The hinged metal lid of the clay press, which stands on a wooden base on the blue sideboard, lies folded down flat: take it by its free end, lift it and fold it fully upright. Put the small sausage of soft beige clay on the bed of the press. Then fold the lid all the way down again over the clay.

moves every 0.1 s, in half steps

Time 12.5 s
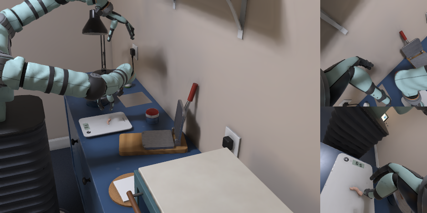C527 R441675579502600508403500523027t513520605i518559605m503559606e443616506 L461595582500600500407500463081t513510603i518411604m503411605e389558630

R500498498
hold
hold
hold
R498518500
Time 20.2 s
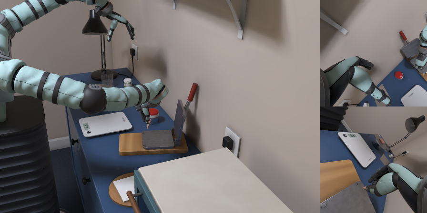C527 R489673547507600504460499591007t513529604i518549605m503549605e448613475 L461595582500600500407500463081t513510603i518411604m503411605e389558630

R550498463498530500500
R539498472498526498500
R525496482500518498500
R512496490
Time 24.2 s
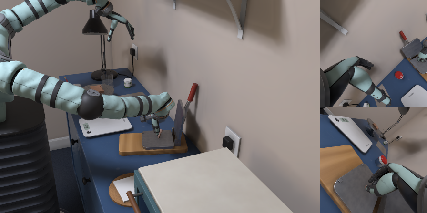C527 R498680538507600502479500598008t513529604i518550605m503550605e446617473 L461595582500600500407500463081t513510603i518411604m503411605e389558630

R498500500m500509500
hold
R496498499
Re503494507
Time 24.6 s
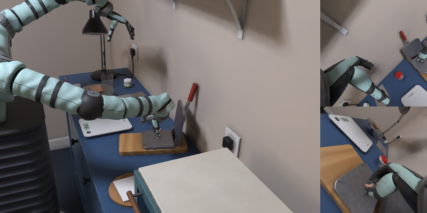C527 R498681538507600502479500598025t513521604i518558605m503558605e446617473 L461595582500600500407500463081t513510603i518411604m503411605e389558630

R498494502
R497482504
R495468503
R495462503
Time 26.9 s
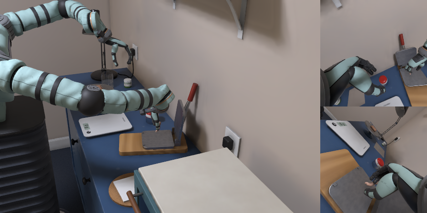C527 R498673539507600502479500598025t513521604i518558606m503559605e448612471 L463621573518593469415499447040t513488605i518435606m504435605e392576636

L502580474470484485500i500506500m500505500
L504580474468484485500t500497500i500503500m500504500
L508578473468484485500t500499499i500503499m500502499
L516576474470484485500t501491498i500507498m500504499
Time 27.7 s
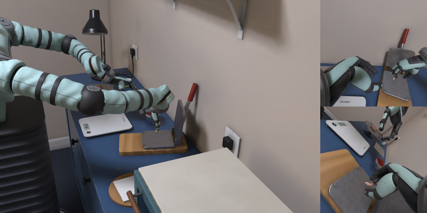C527 R498673539507600502479500598025t513521604i518558606m503559605e448612471 L473654560544569442427489433025t513479604i518442605m504442605e392619629

L550564475483490489500e486592431
L552564476483490489500e493570428
L552560476483490489500e498550423
L550558479483490489500
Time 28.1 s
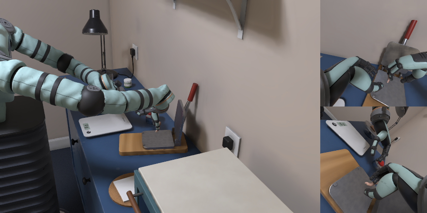C527 R498673539507600502479500598025t513521604i518558606m503559605e448612471 L485669554552557437431485429025t513480604i518442606m504442605e390635613

L541546484485490492500
R496498501 L530534488491492495500
L515516494
hold
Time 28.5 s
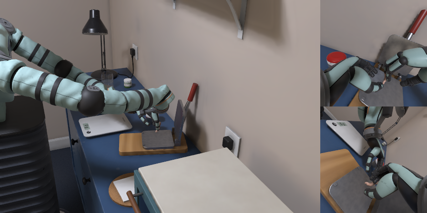C527 R498673539507600502479499598025t513521604i518558606m503559605e448612471 L492677551557550435434482427025t513480604i518442606m504442605e391638602

hold
hold
hold
L498494502
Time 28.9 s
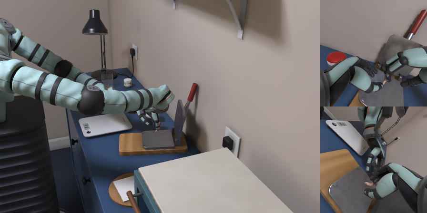C527 R498673539507600502479500598025t513521604i518558606m503559605e448612471 L493677551558550436434482427025t513480604i518442606m504442605e391638602

L496492501
L496492501
hold
hold
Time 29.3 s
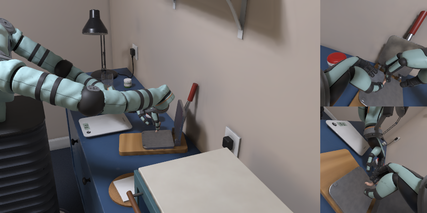C527 R498673539507600502479500598025t513521604i518558606m503559605e448612471 L492676551558550436434482427025t513480604i518442606m504442605e391638602

L505504493
L515510484
L517512480
L515512480e519478456
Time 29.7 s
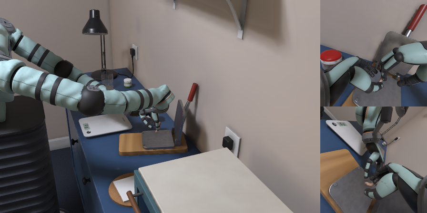C527 R498673539507600502479500598025t513521604i518558606m503559605e448612471 L496679547558550435434482427025t513480604i518442606m504442605e393636596

L513512482e519474454
L512508486e515476454
L505502493e509484467
hold
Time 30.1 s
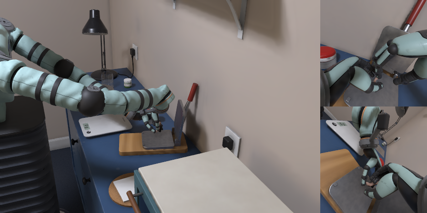C527 R498673539507600502479499598025t513521604i518558606m503559605e448612471 L499681544558550436434482427025t513480604i518442606m504442605e396632588

hold
Lt500497500i500504500m500502500
Lt500491500i500506500m500508500
Lt500495500i500507500
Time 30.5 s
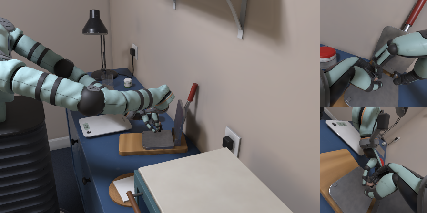C527 R498673539507600502479500598025t513521604i518558606m503559605e448612471 L499681544558550436434482427016t513475605i518446606m504446605e396632588

Lt500496500i500507500m500505500
Lt500496500m500504500
Lt500498499i500502499m500501500
Lt500499500i500501499m500502500
Lt500498499i500503499
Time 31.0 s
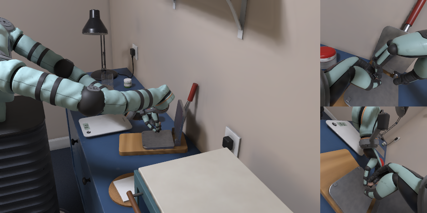C527 R498673539507600502479499598025t513521604i518558606m503559605e448612471 L499681544558550436434482427007t513471604i518452605m504451605e396632588

Lt500498500
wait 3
Li500502500
hold
hold
Lt500498500
Li500503499
hold
Lm500501500
hold
R498490502
R497480504
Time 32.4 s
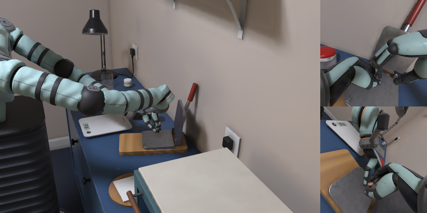C527 R498673539507600502479499598025t513521604i518558606m503559605e448612471 L499681544558550436434482427005t512471605i518454605m504453605e396632588

R497474506
R497472506
R497470508t500496500i500503500m500503500
R497466508
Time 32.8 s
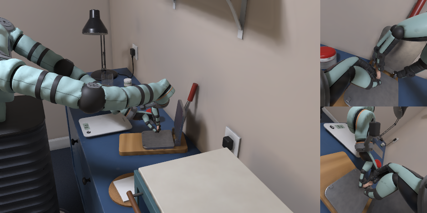C527 R498668540507600502479500598026t513520604i518559606m503559605e448609471 L499681544558550436434482427005t512471605i518454605m504453605e396632588

R496462510t500497500i500503500
R496460510
R497468508
R497482504
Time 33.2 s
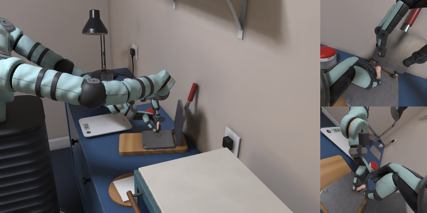C527 R498660542507600502479500598032t513517604i518562606m503561605e449606471 L499681544558550436434482427005t512471605i518454605m504453605e396632588

hold
hold
L494496501506504501500
L492498501514508504500e512482502
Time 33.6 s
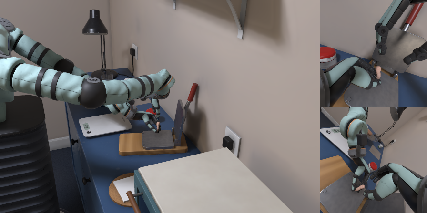C527 R498660542507600502479499598032t513517604i518562606m503561605e449605471 L498681544557552436433483427005t512471605i518454605m504453605e396631588

L492500501521510507500e516470499
L492502501527512510500e517468493
L490502498528514513500
L490502496530516513500
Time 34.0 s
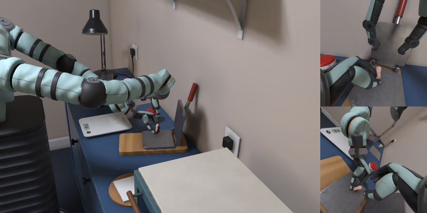C527 R498660542507600502479499598032t513517604i518562606m503561605e449605471 L497683544547567442428492431005t512470605i518454605m504453605e399626588

L490502498529514511500
L492500501525512508500
L492498499519510507500
L492498499513506506500
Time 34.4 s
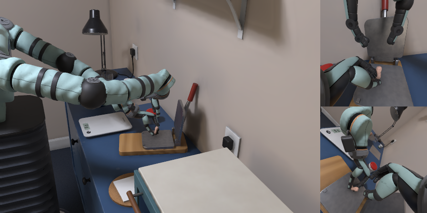C527 R498660542507600502479499598032t513517604i518562606m503561605e449605471 L496685544537580452422499438005t512470605i518454605m504453605e400623584

L494498501508504503500t501502500i500498500m500497500
Lt501507500i500491501m500492500
Lt501510500i500487500m500489500
Lm500491500
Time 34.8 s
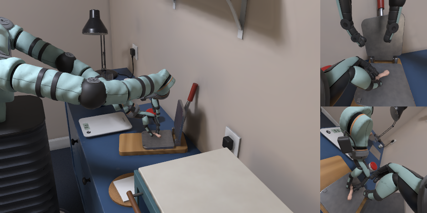C527 R498660542507600502479499598032t513517604i518562606m503561605e449605471 L496685544535582454421500439017t513476605i518447606m504446605e400623583

hold
hold
hold
L493494503
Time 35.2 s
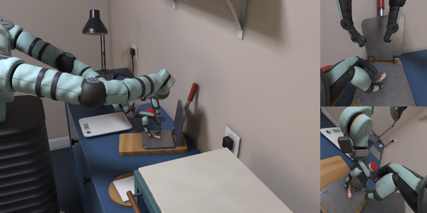C527 R498660542507600502479499598032t513517604i518562606m503561605e449605471 L496685544535582454421500439027t513481605i518441605m504441605e400623583

L489482508
L486470514
L485462518
L483462518500500500500e507482548
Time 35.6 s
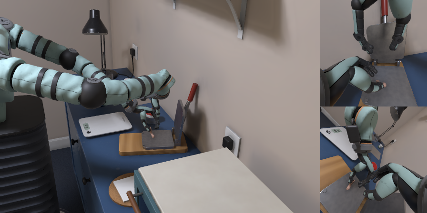C527 R498660542507600502479499598032t513517604i518562606m503561605e449605471 L494679547535582454421500439027t513481605i518441605m504441605e402621592

L483464516
L486468512
L491482507
L495492503
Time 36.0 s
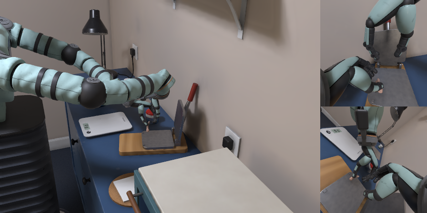C527 R498660542507600502479499598032t513517604i518562606m503561605e449605471 L492675549535582455421500439027t513481605i518441605m504441605e402618600

hold
hold
hold
hold
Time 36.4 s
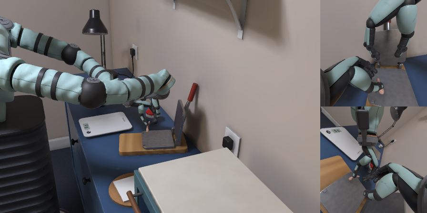C527 R498660542507600502479499598032t513517604i518562606m503561605e449605471 L492675549535582455421500439027t513481605i518441605m504441605e402618600

hold
hold
hold
hold
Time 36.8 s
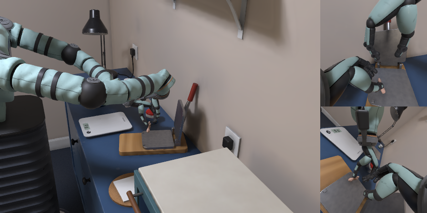C527 R498660542507600502479499598032t513517604i518562606m503561605e449605471 L492675549535582455421500439027t513481605i518441605m504441605e402618600

hold
hold
hold
hold
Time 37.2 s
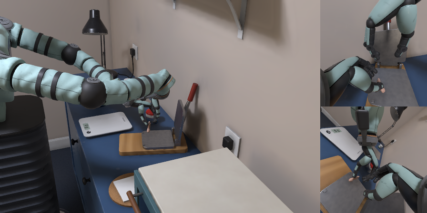C527 R498660542507600502479499598032t513517604i518562606m503561605e449605471 L492675549535582455421500439027t513481605i518441605m504441605e402618600

hold
hold
hold
hold
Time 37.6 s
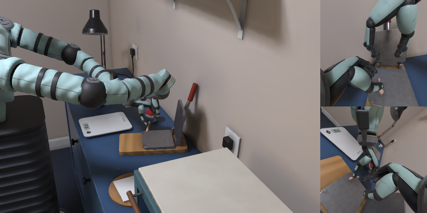C527 R498660542507600502479499598032t513517604i518562606m503561605e449605471 L492675549535582455421500439027t513481605i518441605m504441605e402618600

hold
hold
hold
hold
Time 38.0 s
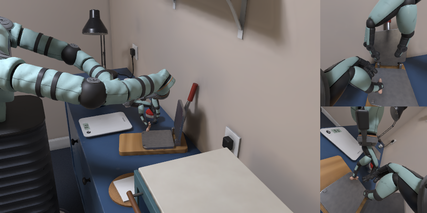C527 R498660542507600502479499598032t513517604i518562606m503561605e449605471 L492675549535582455421500439027t513481605i518441605m504441605e402618600

hold
hold
hold
hold
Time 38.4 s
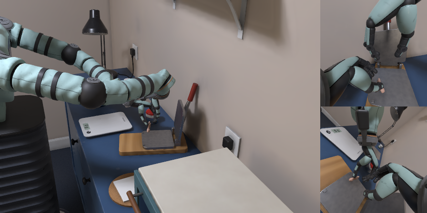C527 R498660542507600502479499598032t513517604i518562606m503561605e449605471 L492675549535582455421500439027t513481605i518441605m504441605e402618600

hold
hold
hold
hold
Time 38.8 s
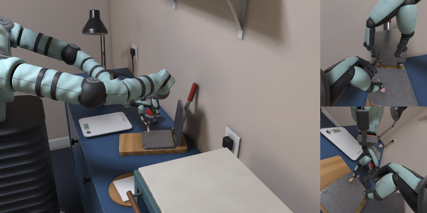C527 R498660542507600502479499598032t513517604i518562606m503561605e449605471 L492675549535582455421500439027t513481605i518441605m504441605e402618600

hold
hold
hold
hold
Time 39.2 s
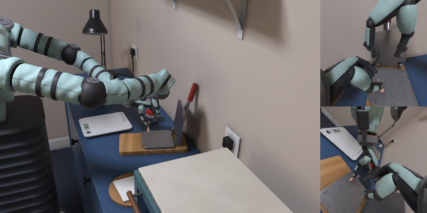C527 R498660542507600502479499598032t513517604i518562606m503561605e449605471 L492675549535582455421500439027t513481605i518441605m504441605e402618600

hold
hold
hold
hold
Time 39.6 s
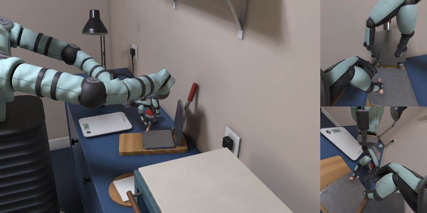C527 R498660542507600502479499598032t513517604i518562606m503561605e449605471 L492675549535582455421500439027t513481605i518441605m504441605e402618600

hold
hold
hold
hold
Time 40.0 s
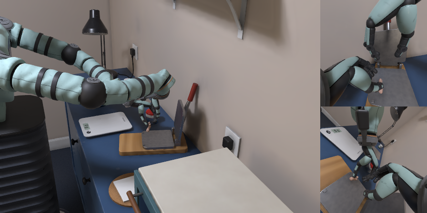C527 R498660542507600502479499598032t513517604i518562606m503561605e449605471 L492675549535582455421500439027t513481605i518441605m504441605e402618600

hold
hold
hold
hold
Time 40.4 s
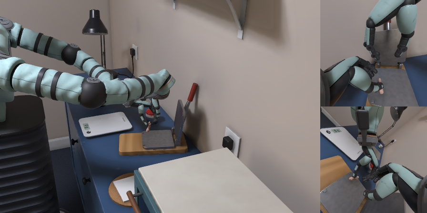C527 R498660542507600502479499598032t513517604i518562606m503561605e449605471 L492675549535582455421500439027t513481605i518441605m504441605e402618600

hold
hold
hold
hold
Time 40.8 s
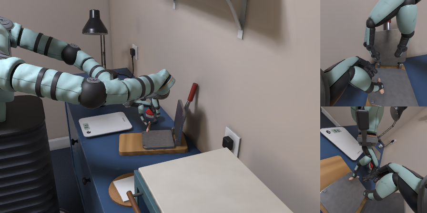C527 R498660542507600502479499598032t513517604i518562606m503561605e449605471 L492675549535582455421500439027t513481605i518441605m504441605e402618600

hold
hold
hold
hold
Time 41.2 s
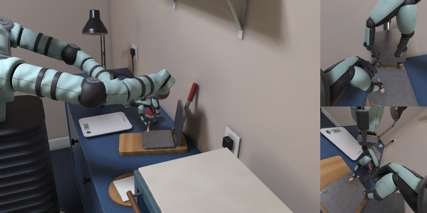C527 R498660542507600502479499598032t513517604i518562606m503561605e449605471 L492675549535582455421500439027t513481605i518441605m504441605e402618600

hold
hold
hold
hold
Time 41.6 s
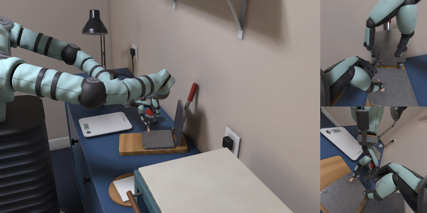C527 R498660542507600502479499598032t513517604i518562606m503561605e449605471 L492675549535582455421500439027t513481605i518441605m504441605e402618600

hold
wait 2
L508502501499500496500
L520506501497502493500
L524508500495502491500
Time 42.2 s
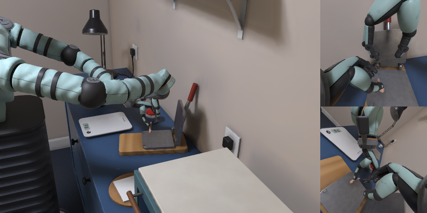C527 R498660542507600502479500598032t513517604i518562606m503561605e449605471 L494676549536581453420501440027t513481605i518441605m504441605e402619597

L526508502495502491500
L524508502497502491500
L520506499497500491500
L506508499
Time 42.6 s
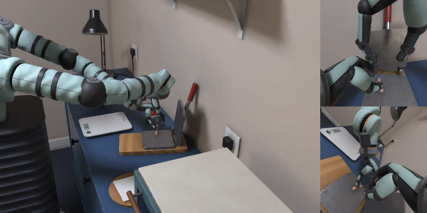C527 R498660542507600502479500598032t513517604i518562606m503561605e449605471 L501678549541577451420504440027t513481605i518441605m504441605e402621588

L494508497t500502500i500498500m500498500
L490508498t500504500i500496500m500496500
L492510501t500502500i500498500m500498500
L492510499t500506500i500494500m500494500
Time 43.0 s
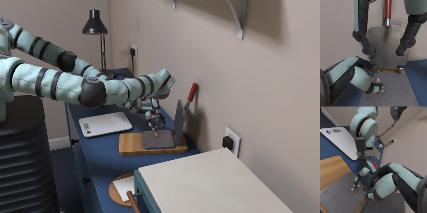C527 R498660542507600502479500598032t513517604i518562606m503561605e449605471 L500681548541577451420504440033t513483605i518438605m503438605e401622585

L490508496t500502500i499498500m500498500
L488508496t500507500i499494500m500494500
L486508496t500506500i500496500
L486504496m500497500
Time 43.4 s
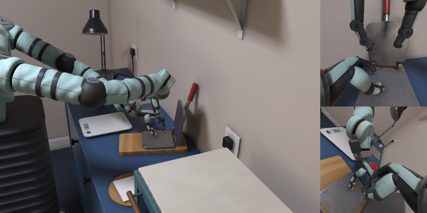C527 R498660542507600502479499598032t513517604i518562606m503561605e449605471 L499684547541577451420505440044t513489605i517433605m503432605e400624583

L488498498t500501500
L490490498
L490486498
L490482498
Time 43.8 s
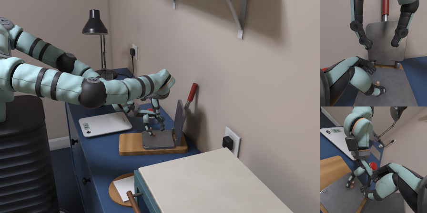C527 R498660542507600502479499598032t513517604i518562606m503561605e449605471 L498684546541577451420505440046t513490605i518431605m503431605e400624586

L492480499
hold
hold
hold
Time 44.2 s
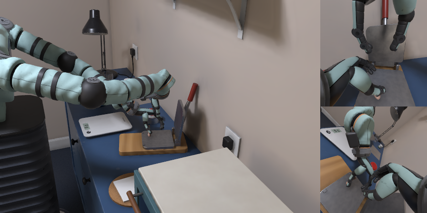C527 R498660542507600502479499598032t513517604i518562606m503561605e449605471 L498682546541577451420505440046t513490605i518431605m503431605e400623589

hold
hold
hold
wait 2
L481478515e505488545
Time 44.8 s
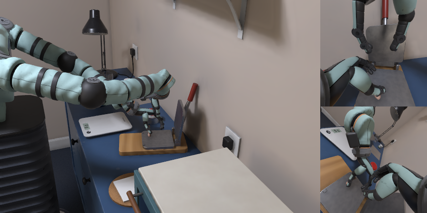C527 R498660542507600502479499598032t513517604i518562606m503561605e449605471 L497681546541577451420505440046t513490605i518431605m503431605e400623589

L467456529
L457444540
L450436549
L447430556499500504500e484468601
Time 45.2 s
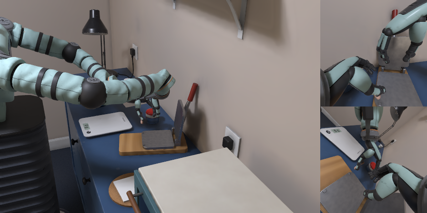C527 R498660542507600502479500598032t513517604i518562606m503561605e449605471 L488669556542577451420505440046t513490605i518431605m503431605e400620610

L444426560501500504500e481458594
L443426564501498504500e476454589
L443426566501498506500e471452583
L443426566501498506500e466448576
